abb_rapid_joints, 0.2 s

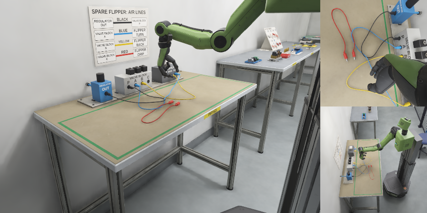R joints 33 8 72 -107 -32, 510 -257 982, -57 -36 -74, 68 30 -67, 23, tips 15 28 125, 24 66 125, 6 66 125, -10 40 66. Torso joints 879. Base. Camera 146 821 1245, 35 -86 -37, -93 -38 -1
MoveAbsJ [32.5,7.7,72.0,-107.0,-31.5], vmax, fine, tool0;
g_MoveTo 23.3;
Set_thumb [15.1,27.8,124.6];
Set_index [23.7,66.3,125.1];
Set_middle [6.4,66.0,125.2];
Set_ring [-9.9,40.0,66.1];
Set_torso [878.8];
Set_base [0.0,0.0,0.0];

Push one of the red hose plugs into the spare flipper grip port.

MoveAbsJ [33.4,5.5,68.4,-107.4,-42.7], vmax, fine, tool0;
g_MoveTo 23.7;
Set_thumb [15.0,27.8,124.6];
Set_index [23.6,66.1,125.1];
Set_middle [6.3,65.9,125.2];
Set_ring [-9.9,40.5,65.3];
